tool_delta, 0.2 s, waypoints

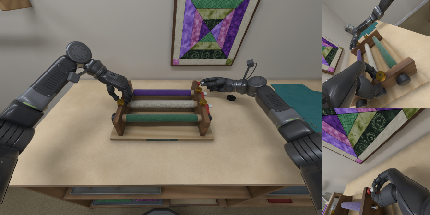R 222 361 540, -99 13 -5, 0 34 94, 8, tips 14 36 123, 24 61 125, 6 56 123, -10 40 61, -21 39 55. L -170 356 400, 1 100 0, -100 1 -2, 12, tips 15 -36 123, 24 -62 126, 10 -62 125, -10 -43 56, -22 -42 50. Base. Head 0 36. Camera 462, 0 70 71, 100 0 0

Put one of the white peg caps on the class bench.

R497500480499499500492t504524490i498485495m500493497r500500499l500500499 L500501500499501501489t507465482i496527488m496518492r500500500l500500500 B500500501 E499500
